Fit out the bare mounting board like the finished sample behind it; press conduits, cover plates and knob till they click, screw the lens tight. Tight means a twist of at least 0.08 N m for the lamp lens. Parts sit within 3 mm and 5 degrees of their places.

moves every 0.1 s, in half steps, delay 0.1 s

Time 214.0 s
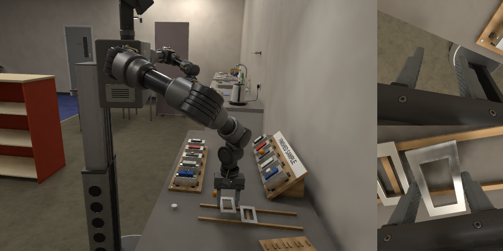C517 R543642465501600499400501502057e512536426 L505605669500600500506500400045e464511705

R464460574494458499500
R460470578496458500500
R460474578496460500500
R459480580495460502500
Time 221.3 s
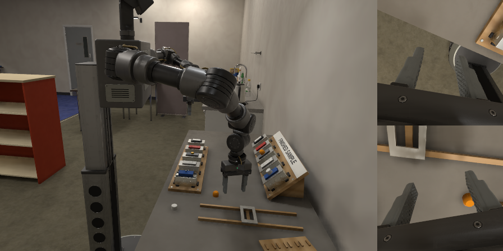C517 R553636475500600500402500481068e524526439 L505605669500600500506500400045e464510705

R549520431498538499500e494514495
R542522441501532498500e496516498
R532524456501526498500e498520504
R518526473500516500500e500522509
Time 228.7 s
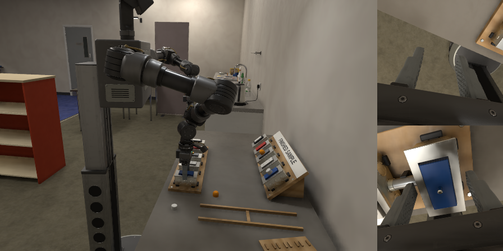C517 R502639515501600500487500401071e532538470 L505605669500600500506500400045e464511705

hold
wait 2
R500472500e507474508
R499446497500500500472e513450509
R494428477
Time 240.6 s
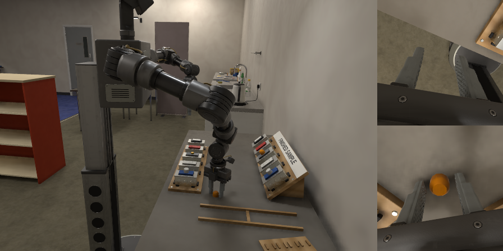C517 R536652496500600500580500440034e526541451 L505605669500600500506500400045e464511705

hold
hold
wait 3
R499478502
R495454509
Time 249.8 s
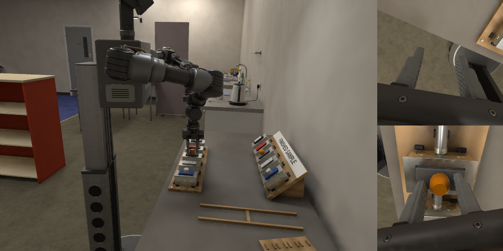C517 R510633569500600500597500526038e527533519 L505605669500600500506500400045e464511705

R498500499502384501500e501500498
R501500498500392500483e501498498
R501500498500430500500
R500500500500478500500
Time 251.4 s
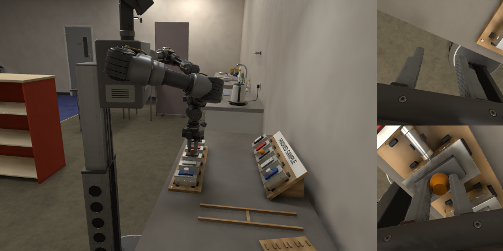C517 R510633569499600500580501439026e527540516 L505605669500600500506500400045e464511705

R501500498500612500500e500500500
R501500498501612498500e500500500
R501500498498610499500
R501500498498610499500e499502502
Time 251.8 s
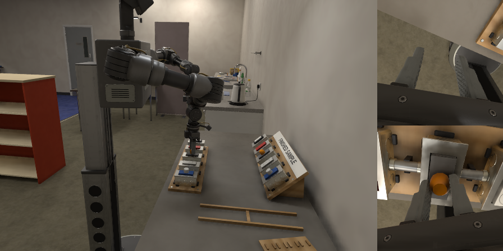C517 R510633569500600500514500401026e527540516 L505605669500600500506500400045e464511705

R500500500500612500500e499502502
R500500500500610500500e501494503
R500500500500610500500e499500502
R501500498500610500500e501496503
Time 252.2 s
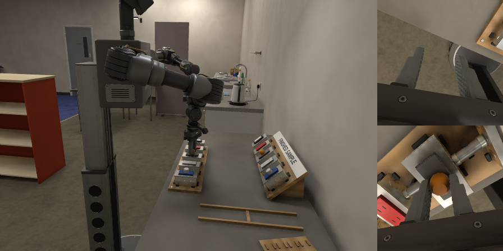C517 R510633569500600500440500420026e527540516 L505605669500600500506500400045e464511705

R501500498500610500500e500500500
R498500499500610500500e500500500
R498500499499610502500e499502502
R498500499499612502500e501496503
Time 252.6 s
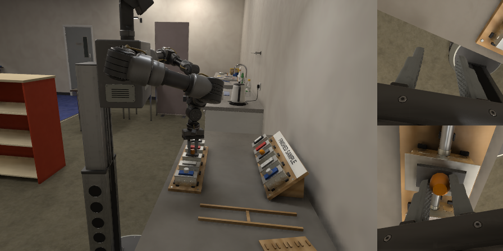C517 R510633569500600500401500484026e527540516 L505605669500600500506500400045e464511705

R501500498499612502500
R501500498500612500500e499506497
R501500498500610500500e498504499
R498500499500602500500
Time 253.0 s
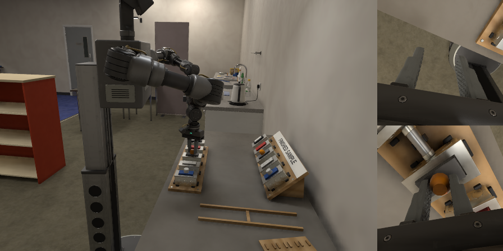C517 R510633569500600500419500559026e526541516 L505605669500600500506500400045e464511705

R498500499500568500500
hold
R500498500500506500500
hold
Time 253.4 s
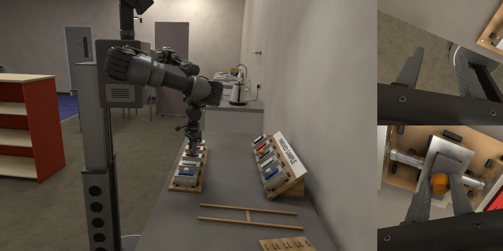C517 R510633569500600500456500590026e526543515 L505605669500600500506500400045e464510705

hold
hold
R499500497500498500514
R499500497500488500512
R500500500500454500500
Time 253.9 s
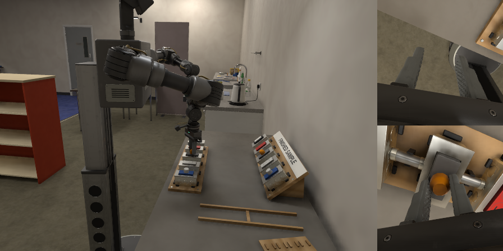C517 R510633569500600500456500590027e526543515 L505605669500600500506500400045e464510705

R500500500500416500500e505472512
R500498500500394500500
R500498500500390500500
R500498500500390500500
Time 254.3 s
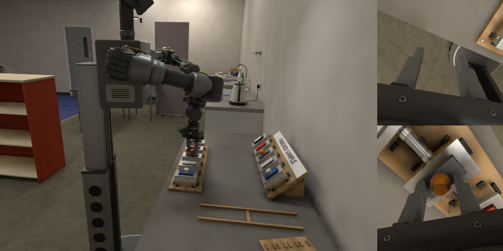C517 R510633569500600500414500551038e527539517 L505605669500600500506500400045e464511705

R499500497500390500500
R500500500500390500500e501486507
R500500500499390502500e499498502
R500500500499390502500e500500500
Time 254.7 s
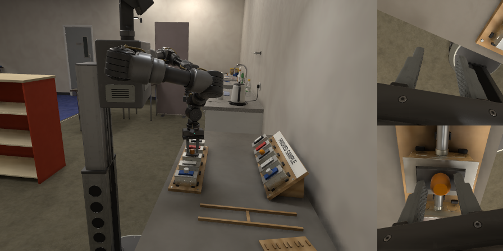C517 R510633569500600500403500475038e527534519 L505605669500600500506500400045e464511705

R499500497500390500500e501500498
R500500500500390500500e500498500
R500498500500390500500e500498500
R500500500500390500500e500498500
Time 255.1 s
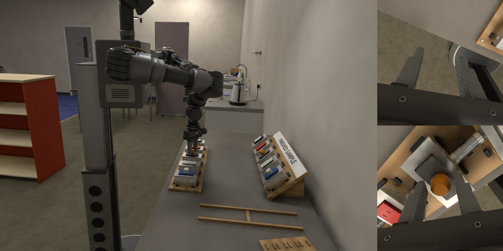C517 R510633569500600499448499415038e527534519 L505605669500600500506500400045e464511705

R501500498500390500500e501500498
R501500498500388500500e501498498
R498500499502390501500e500508496
R498500499502390501500
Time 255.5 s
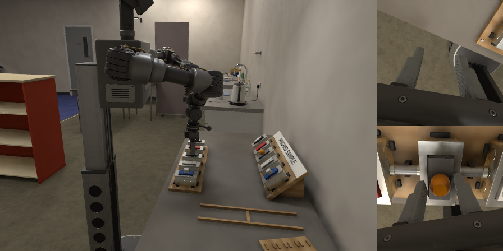C517 R510633569500600499523499403038e527534519 L505605669500600500506500400045e464511705

R500500500500390500500e500500500
R500498500500390500500
R500500500500390500500e500506496
R500500500500388500500
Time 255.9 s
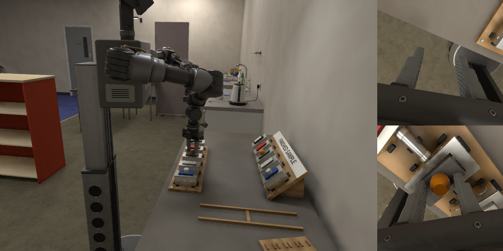C517 R510633569500600499584500446038e527534519 L505605669500600500506500400045e464511705

R500500500500390500500e500508496
R500498500500390500500
R498500499501390503500e501508494
R500500500500390500500
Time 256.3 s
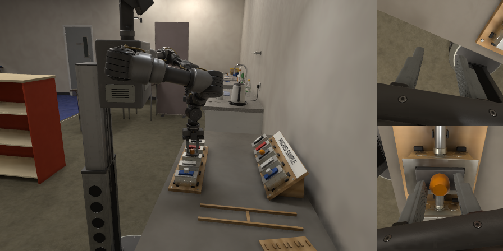C517 R510633569500600500598500521038e527534519 L505605669500600500506500400045e464511705

R499502497500392500500e501506494
R501498498500390500500
R498500499499396502483e500506496
R500500500500430500500
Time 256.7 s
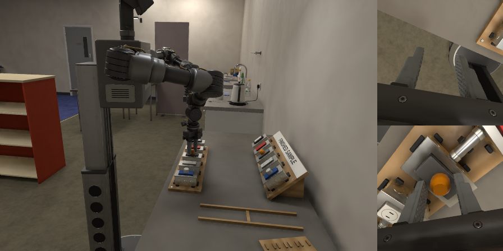C517 R510633569500600499556500583038e527534519 L505605669500600500506500400045e464511705

R500504500500478500500
R501502498500538500500
R500502500500584500500
R500500500500608500500
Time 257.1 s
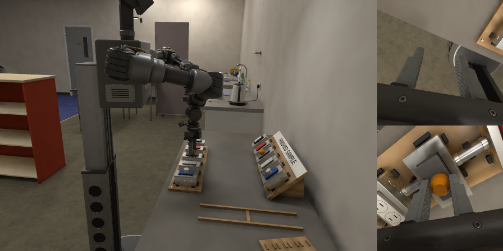C517 R510633569500600500553500584026e527535519 L505605669500600500506500400045e464511705

R500500500500612500494
R501500498500612500500e498514495
R501500498500612500500
R498500499500610500500e500500500
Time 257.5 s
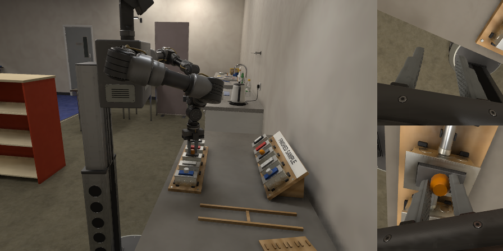C517 R510633569500600500597500522026e527540516 L505605669500600500506500400045e464511705

R498500499500612500500e499500502
R500500500498610499500e500492504
R500500500500610500500e499502502
R500500500500612500500e501496503
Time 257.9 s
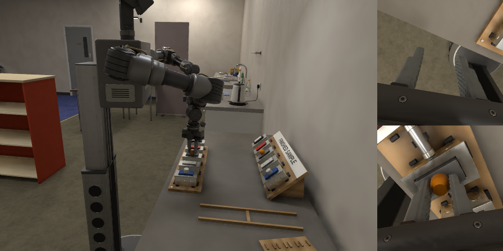C517 R510633569500600500585500448026e526540516 L505605669500600500506500400045e464510705

R498500499500612500500
R498500499498610499500e500496504
R501500498498612499500
R500500500500612500500e500494504
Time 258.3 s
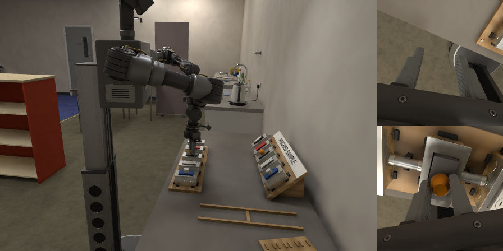C517 R510633569500600500524500403026e526541516 L505605669500600500506500400045e464511705

R500500500500612500500e500500500
R498500499500610500500e500492504
R498500499500610500500
R500500500500610500500e501494503
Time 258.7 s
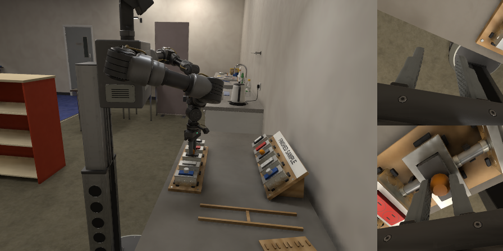C517 R510633569500600500448500414026e527540516 L505605669500600500506500400045e464511705

R501500498500610500500
R500500500500610500500e501494503
R498500499500612500500
R500500500500612500500e499500502
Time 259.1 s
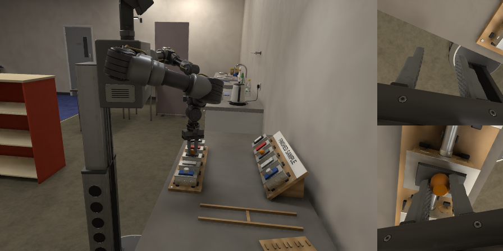C517 R510633569500600500403500475026e527540516 L505605669500600500506500400045e464511705

R501500498500612500500e500502500
R501498498500610500500e501494503
R498498499500610500500e500500500
R500500500500610500500
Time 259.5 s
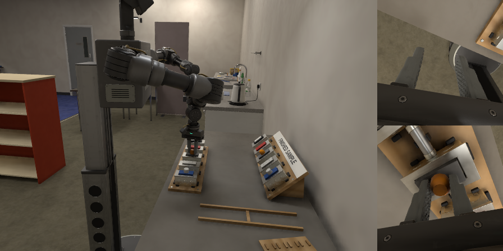C517 R510633569500600500414500550026e526540516 L505605669500600500506500400045e464511705

R500500500500604500500
R501500498500568500500
R498500499500528500500
hold
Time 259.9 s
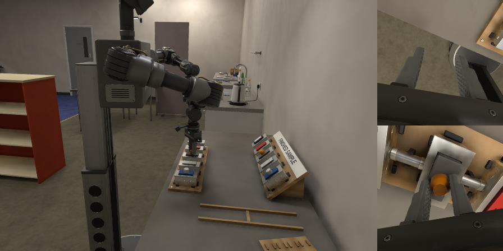C517 R510633569500600500456500590026e526544515 L505605669500600500506500400045e464511705

R500498500
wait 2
R500500500500500500515
R500500500500498500512
R498500499500490500500e504490502
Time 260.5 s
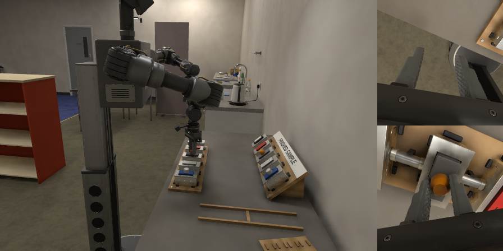C517 R510633569500600499456500590026e526544515 L505605669500600500506500400045e464511705

R500498500500454500500e504482505
R500498500500416500500
R500500500500394500500e505468512
R498500499500390500500
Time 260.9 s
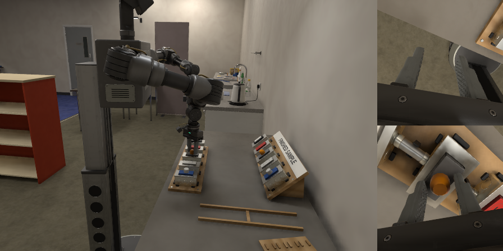C517 R510633569500600500425500566038e526541516 L505605669500600500506500400045e464511705

R499500497499390502500
R501500498499388502500
R500498500502388501500e502486505
R500498500502388501500
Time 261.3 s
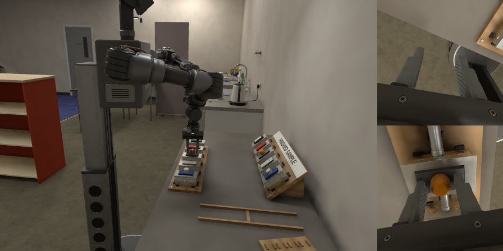C517 R510633569500600499400500495038e527535519 L505605669500600500506500400045e464511705

R500500500500390500500e501500498
R500500500500390500500
R498500499500390500500e500506496
R501498498500390500500
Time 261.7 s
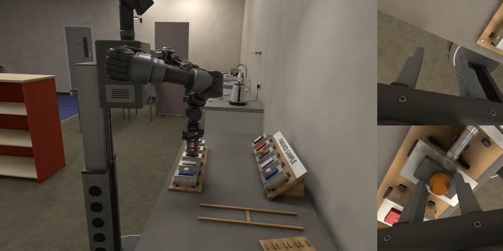C517 R510633569500600500432500426038e527534519 L505605669500600500506500400045e464511705

R499500497500390500500e499506497
R501500498500390500500e500500500
R500500500500390500500e500508496
R500500500500390500500
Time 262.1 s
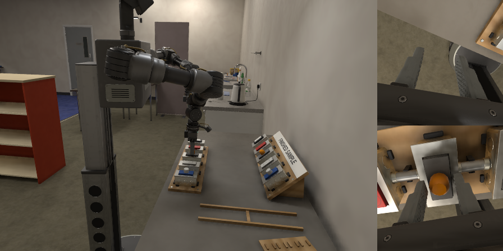C517 R510633569500600500503500400038e527534519 L505605669500600500506500400045e464511705

R498500499500390500500e500500500
R500500500500388500500
R500500500502390501500e501502498
R500498500500390500500e501506494
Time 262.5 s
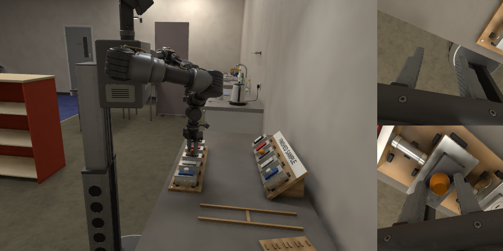C517 R510633569500600499573499431038e527534519 L505605669500600500506500400045e464511705

R498500499500390500500e500508496
R500500500500388500500e499500502
R500500500500390500500e500498500
R500500500500390500500e501498498
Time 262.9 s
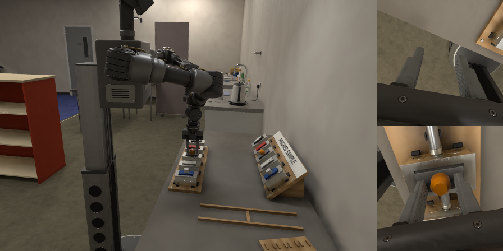C517 R510633569500600500600500502038e527534519 L505605669500600500506500400045e464511705

R499500497499390502500e500498500
R501500498499390502500e501500498
R500500500500390500500e500498500
R500500500500396500483e500498500
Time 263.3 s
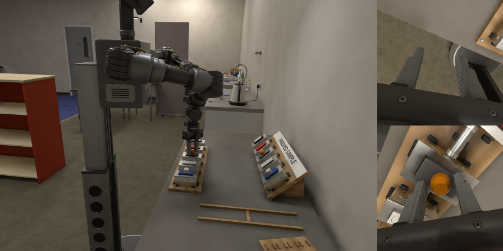C517 R510633569500600500571501571038e527534519 L505605669500600500506500400045e464511705

R500500500500432500500
R500502500500480500500
R500502500500538500500
R500502500500584500500
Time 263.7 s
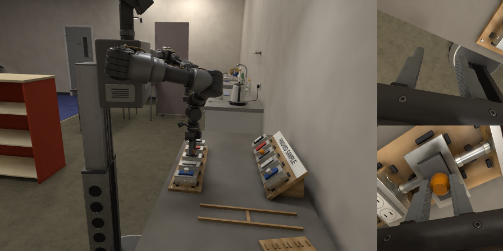C517 R510633569500600499541501591026e527533519 L505605669500600500506500400045e464510705

R500502500500608500500
R500502500500614500500
R500502500501614498500e498520490
R500502500501612498500e499512493
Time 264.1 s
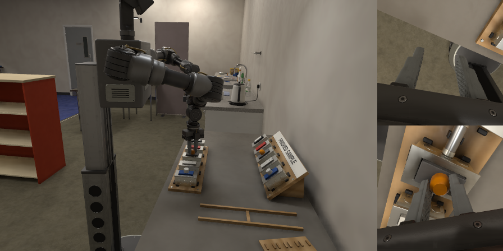C517 R510633569499600499591501541026e526539517 L505605669500600500506500400045e464510705

R500502500500612500500e500502500
R500502500500614500500e499506497
R500502500501612498500e500500500
R501502498501612498500e500502500
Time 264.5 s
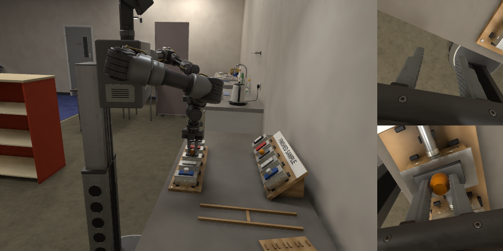C517 R510633569499600500594500465026e526540516 L505605669500600500506500400045e464511705

R501502498500612500500e501496503
R501502498498612499500e499502502
R501502498498612499500e498500504
R501502498498612499500e497506501
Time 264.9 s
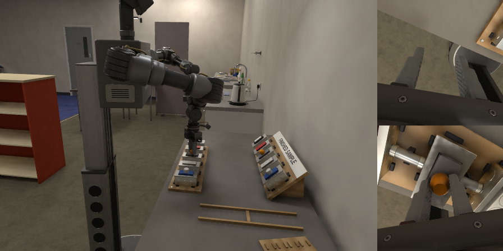C517 R510633569500600500542500409026e527540516 L505605669500600500506500400045e464511705

R501502498500612500500e499500502
R501502498500612500500e499502502
R501502498498612499500e499502502
R501502498498612499500e499502502
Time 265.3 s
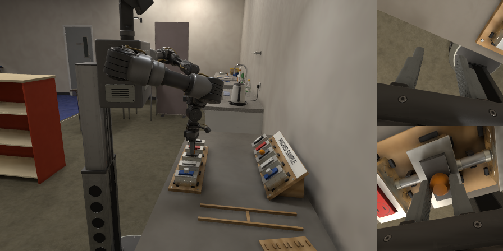C517 R510633569500600500466500406026e527540516 L505605669500600500506500400045e464511705

R499502497500610500500e499506497
R499500497500610500500e499500502
R499500497499612502500e499502502
R500500500499610502500e499496506
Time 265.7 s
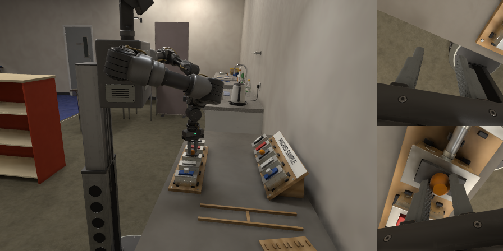C517 R510634569500600500410500456026e526541516 L505605669500600500506500400045e464511705

R500500500500612500500e499502502
R500500500500612500500e499500502
R499500497500612500500
R499500497500612500500e500500500
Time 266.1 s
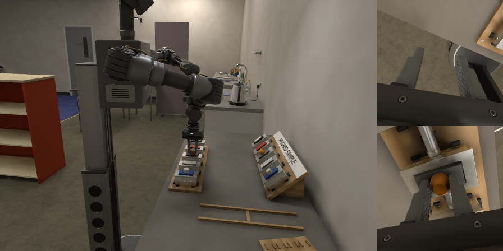C517 R510634569500600500405500532026e526541516 L505605669500600500506500400045e464511705

R499500497500612500500e500500500
R500500500500606500500
R503500499500570500500
R503500499500528500500
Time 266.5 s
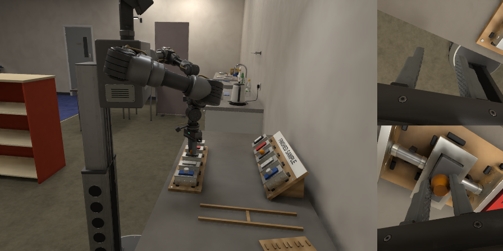C517 R510634569500600500451500587027e526542515 L505605669500600500506500400045e464511705

R503500499500506500500
R501500498
hold
R501500498500500500516
hold
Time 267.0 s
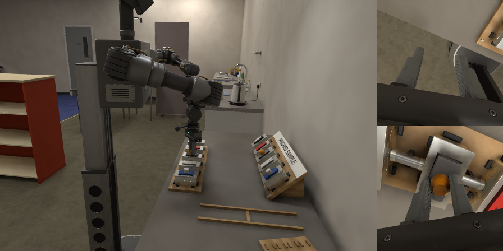C517 R510634569500600500456500590026e526543515 L505605669500600500506500400045e464511705

hold
hold
hold
hold
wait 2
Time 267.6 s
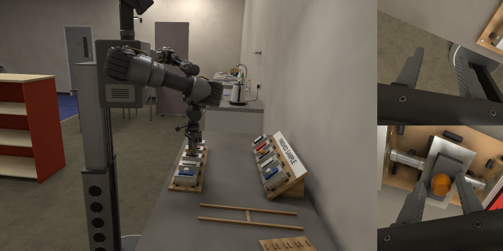C517 R510634569500600500456500590042e526543515 L505605669500600500506500400045e464511705

R501478498500496500500
R505456496500492500500e515452501
R522440480500480500500e526424489
R540438462500470500500
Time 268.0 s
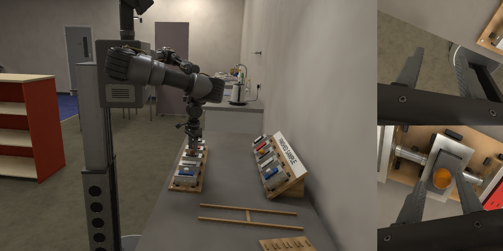C517 R511628568500600500453500588042e527539515 L505605669500600500506500400045e464511705

R556444443500464500500
R563456435500462500500
R570464430500462500500
R570470430499462502500
